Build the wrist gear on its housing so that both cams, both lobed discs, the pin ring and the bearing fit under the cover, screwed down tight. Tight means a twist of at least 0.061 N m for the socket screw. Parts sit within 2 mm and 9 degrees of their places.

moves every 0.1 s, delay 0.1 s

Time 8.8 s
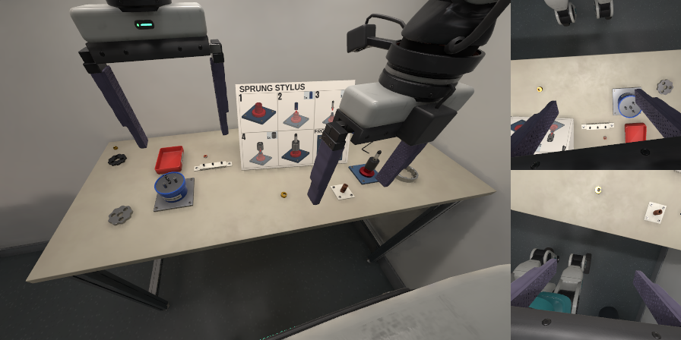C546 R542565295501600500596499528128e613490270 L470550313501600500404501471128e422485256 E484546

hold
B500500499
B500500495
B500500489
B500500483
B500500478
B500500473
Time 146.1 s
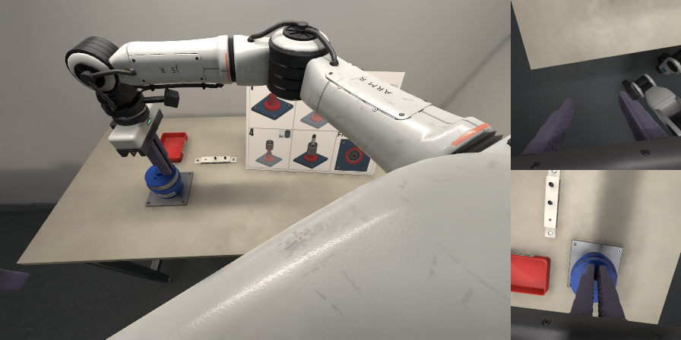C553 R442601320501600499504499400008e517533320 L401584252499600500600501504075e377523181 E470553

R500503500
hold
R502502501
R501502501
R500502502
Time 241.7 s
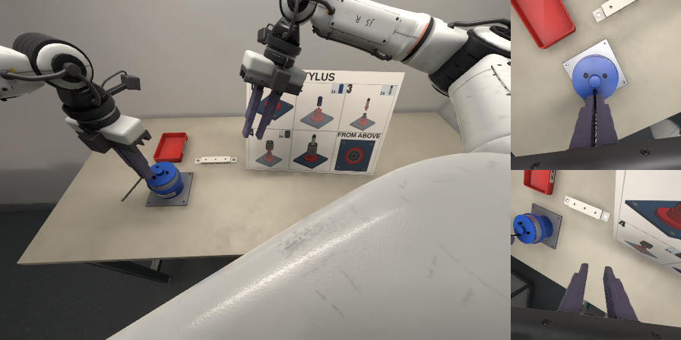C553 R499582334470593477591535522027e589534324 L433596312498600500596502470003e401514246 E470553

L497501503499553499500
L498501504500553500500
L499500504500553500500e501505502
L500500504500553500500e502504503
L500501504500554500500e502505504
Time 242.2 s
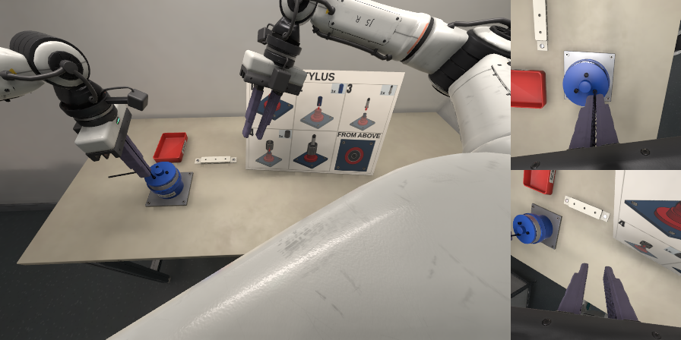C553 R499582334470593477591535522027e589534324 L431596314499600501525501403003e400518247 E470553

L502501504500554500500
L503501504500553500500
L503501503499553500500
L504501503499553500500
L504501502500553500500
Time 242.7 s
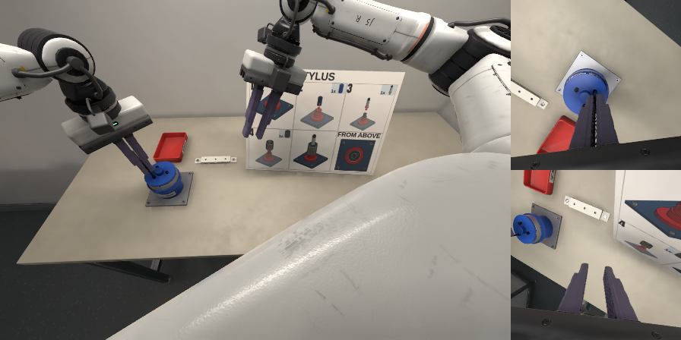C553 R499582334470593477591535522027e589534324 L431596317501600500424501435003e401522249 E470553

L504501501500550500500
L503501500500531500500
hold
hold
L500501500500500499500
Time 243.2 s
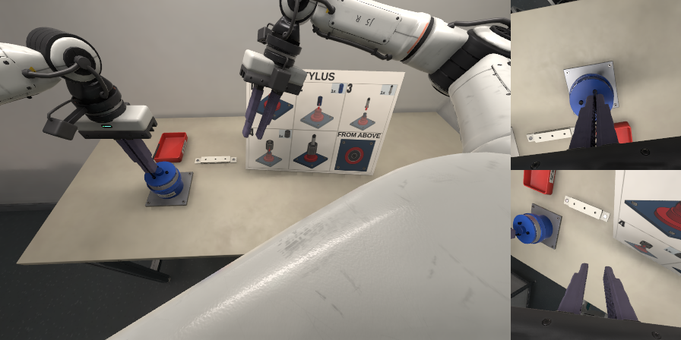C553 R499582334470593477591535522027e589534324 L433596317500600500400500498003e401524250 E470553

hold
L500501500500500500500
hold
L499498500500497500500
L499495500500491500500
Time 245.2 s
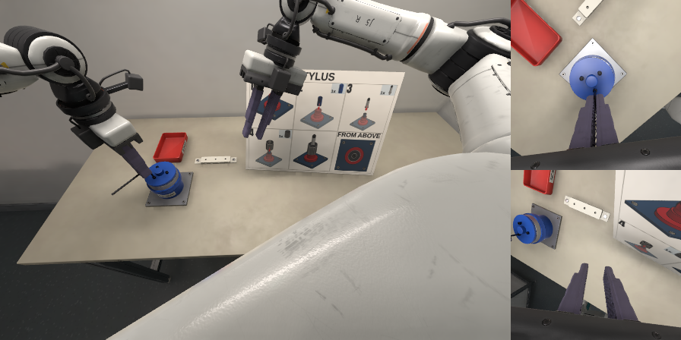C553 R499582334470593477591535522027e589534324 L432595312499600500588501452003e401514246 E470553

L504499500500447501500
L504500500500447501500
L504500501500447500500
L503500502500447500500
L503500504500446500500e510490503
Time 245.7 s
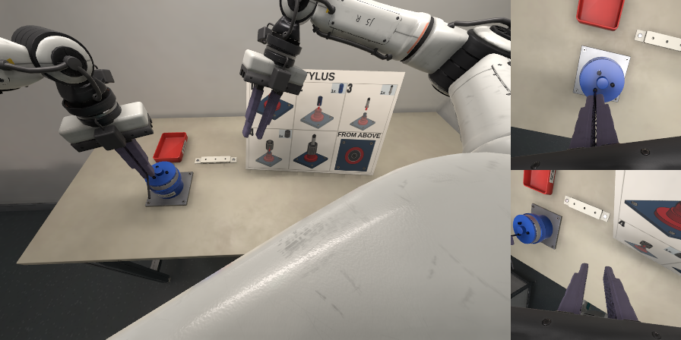C553 R499582334470593477591535522027e589534324 L435594313499600499587501549003e404509247 E470553

L502500504500446500500
L502499504500447500500
L501500504500447501500
L501500505500447501500
L499500505500447500500
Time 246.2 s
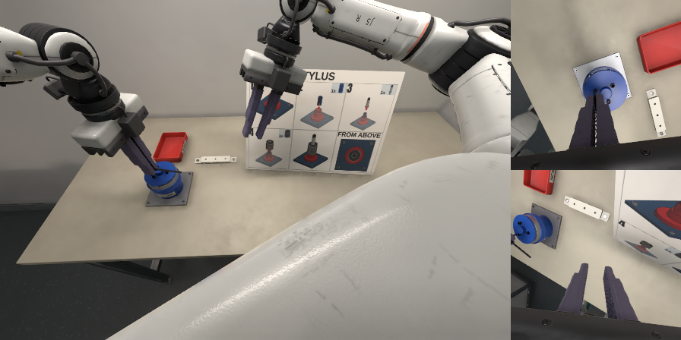C553 R499581334470593477591535522027e589534324 L436594315500600499503501600003e409504249 E470553

L498500504501451500500
L498500502500469500500
hold
hold
hold
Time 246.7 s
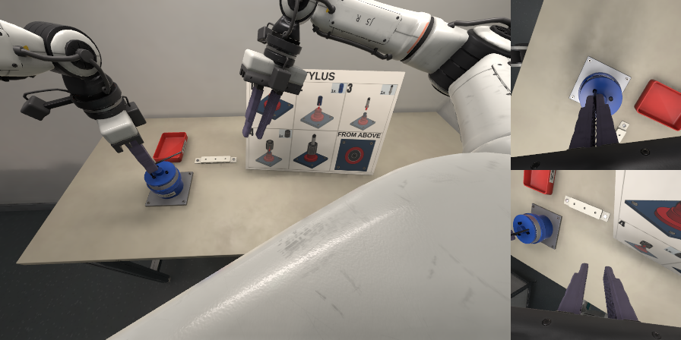C553 R499582334470593477591535522027e589534324 L435594317500600499439501580003e413501250 E470553

L500502500
L500503499
L501503499
L502502500
L502501501
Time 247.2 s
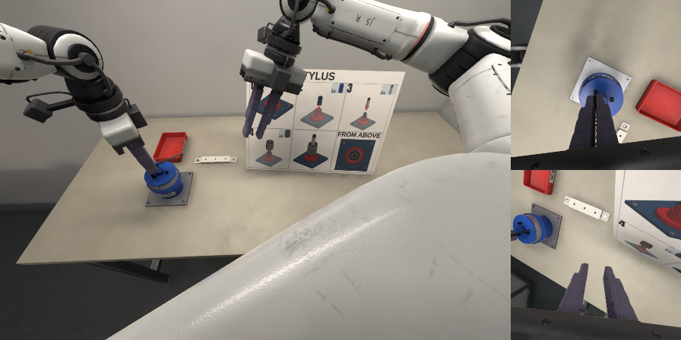C553 R499582334470593477591535522027e589534324 L435595316500600499440501580003e413502250 E470553

L501501502
L499501501
L499501500
L499502499
L499502499501500500500
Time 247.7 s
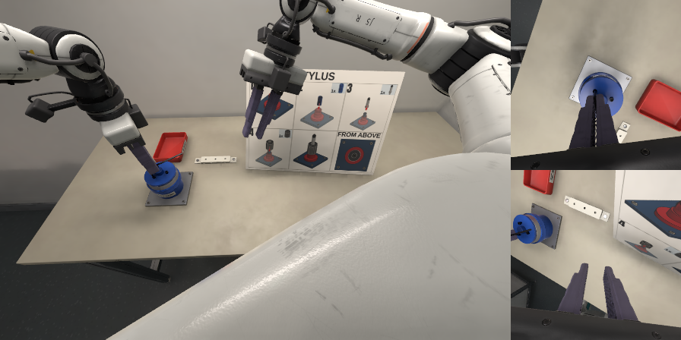C553 R499582334470593477591535522027e589534324 L435596317501600499440501580003e413502250 E470553

L500500499
L501500499500502500500
L501500500499504500500
L501500500499508500500
L501501499500525500500
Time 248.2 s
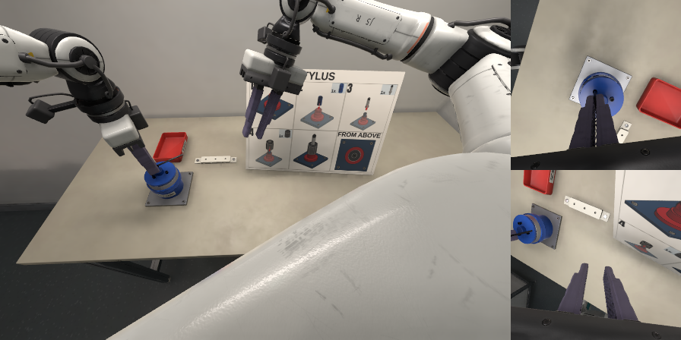C553 R499582334470593477591535522027e589534324 L435596317501600499442501582003e412502250 E470553

L501501497500543500500e493504498
L499502496500551500500e491506496
L498502495500553500500e488508495
L498502495500553500500e488509495
L497502495500553500500e489509496
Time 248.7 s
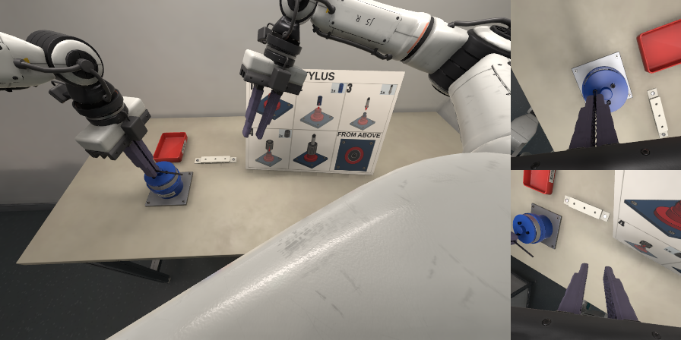C553 R499582334470593477591535522027e589534324 L436596314499600499525501597003e408505249 E470553

L497502496499553500500e490510497
L496502497499553500500e491510498
L495502498500553500500e492510498
L495503500500553500500e493510498
L494503501500553500500e494510499
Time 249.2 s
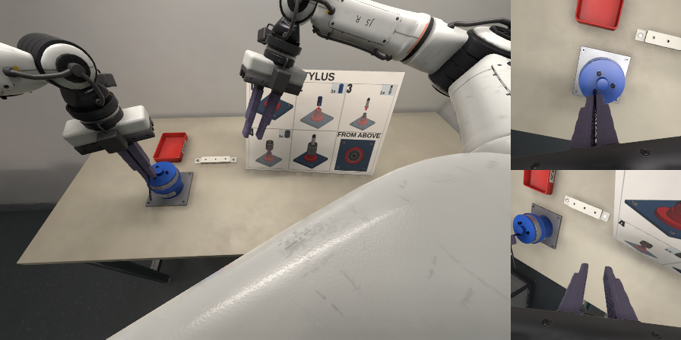C553 R499582334470593477591535522027e589534324 L434596312499600500595501530003e403510247 E470553

L494503501500553500500
L495503502500553500500
L496503502500553500500
L497502502500553500500
L497502503500554500500
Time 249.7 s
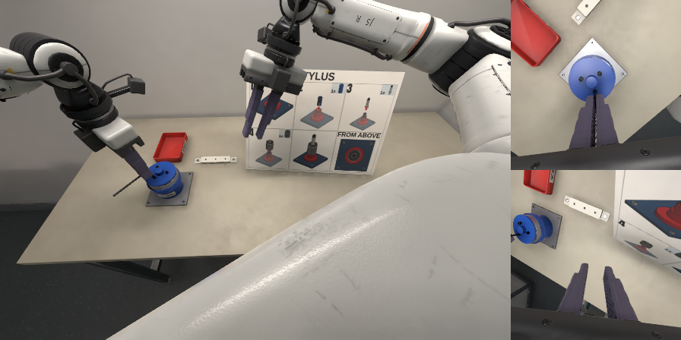C553 R499582334470593477591535522027e589534324 L432596313499600501576501435003e400515246 E470553

L498502504500554500500e500506502
L499502504500553500500
L500502504500553500500
L501502504499553500500
L502502504499553500500
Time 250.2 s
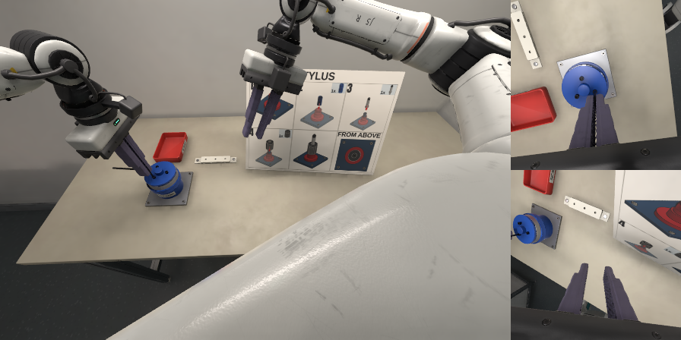C553 R499582334470593477591535522027e589534324 L431596315500600501484501401003e400519247 E470553

L503502503500553500500
L503502502500553500500
L503502502500554500500e502503503
L504502502499554500500e503502503
L504503501499549500500
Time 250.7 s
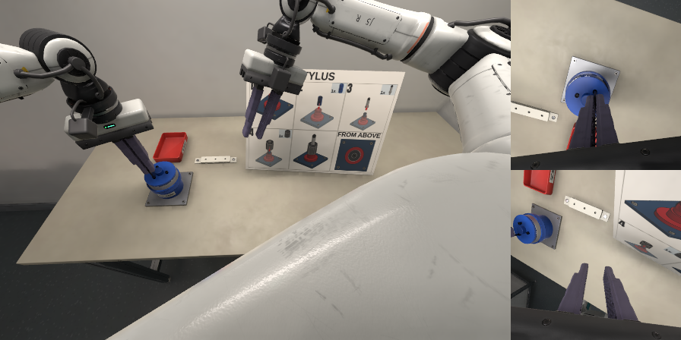C553 R499582334470593477591535522027e589534324 L432596317501600501408501462003e401522249 E470553

L502503500500530500500
L501503500500511500500
hold
hold
L500499500500496500500
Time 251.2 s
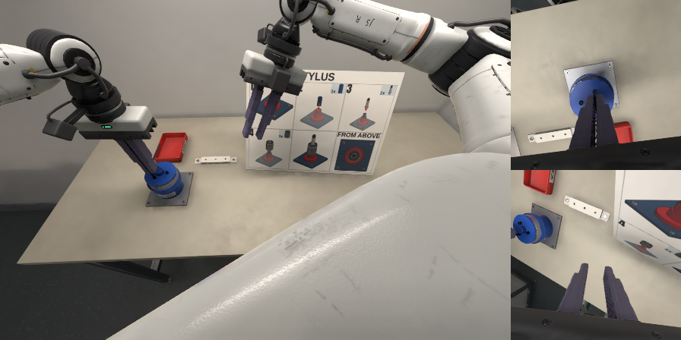C553 R499582334470593477591535522027e589534324 L433597318501600500400501499003e401523250 E470553

L499496499500490500500
L498494499500473500500
L497495499500456500500
L496499498500448500500
L495500497500447500500e498493496
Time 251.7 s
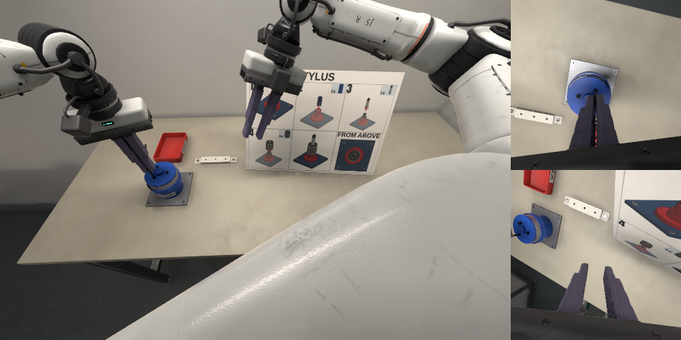C553 R499582334470593477591535522027e589534324 L432595317501600500408501460003e401522249 E470553

L496500497500447500500e499492496
L497499497500447500500e499493497
L499499496500447500500
L499499495500447500500
L500500495500447500500
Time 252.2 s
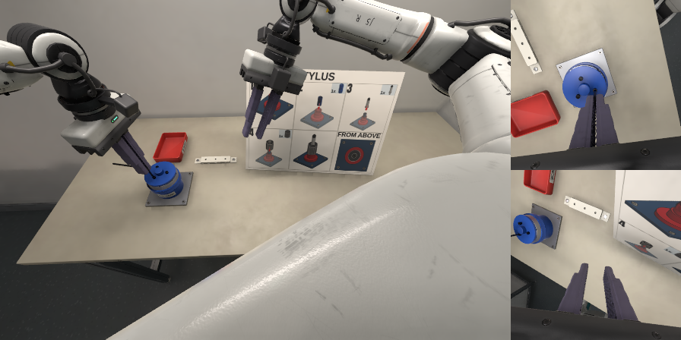C553 R499582334470593477591535522027e589534324 L430594315500600501495501400003e401518247 E470553

L501500495500447500500
L502500496501446500500e501490497
L503500497501446500500e502489498
L504500497500447500500e503491499
L504500498500447500500e504492500
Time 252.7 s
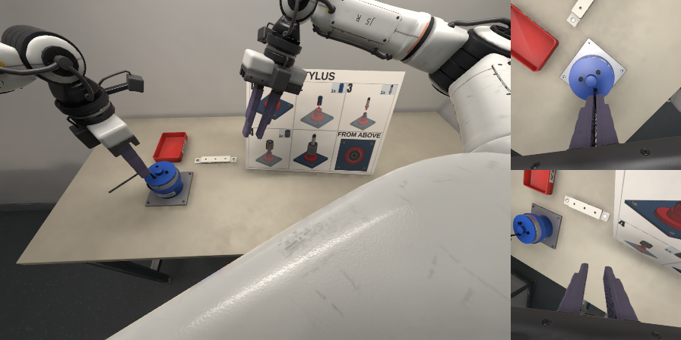C553 R499581334470593477591535522027e589534324 L432594312499600501583501444003e400514246 E470553

L505500499500447500500e505492501
L506499501500447500500e506491502
L505500501500447500500e507491503
L504500502500447500500e508491502
L504500503500447500500
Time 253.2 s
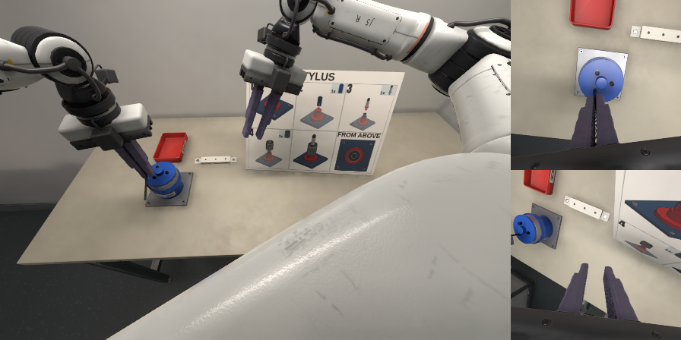C553 R499582334470593477591535522027e589534324 L434595313499600499591501540003e403509246 E470553

L503500503500446500500
L502500504500446500500
L501500504500447500500
L501500504500447500500
L501500504500447500500
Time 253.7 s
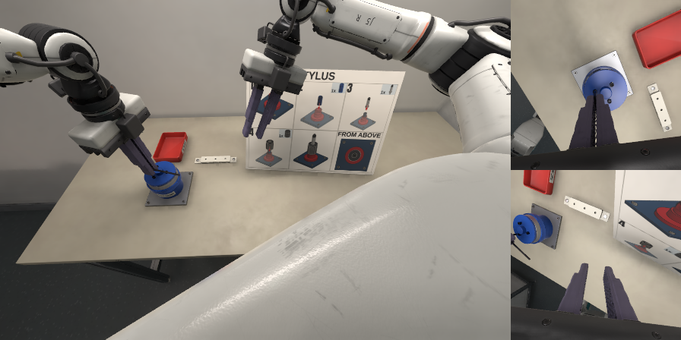C553 R499581334470593477591535522027e589534324 L436594315500600499513501599003e408505248 E470553

L500500503500447500500e512488503
L499500503500451500500
L499500502500469500500
hold
hold
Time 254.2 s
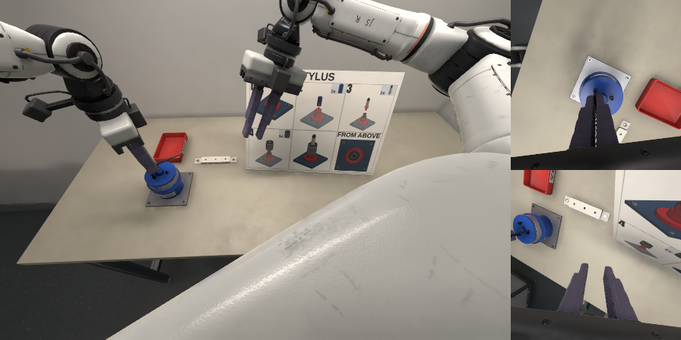C553 R499582334470593477591535522027e589534324 L435595317501600499440501580003e413500249 E470553

hold
L500502500
L500504500
L499503500
L498502500
L499501499
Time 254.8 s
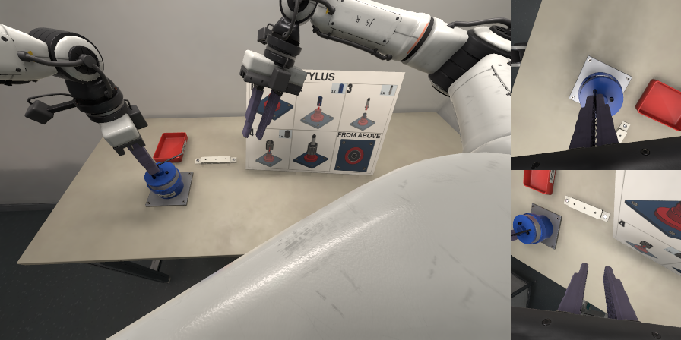C554 R499582334470593477591535522027e589534324 L435596317501600499440501580003e413501250 E470553

hold
L500501498
L501501499
hold
L502502500
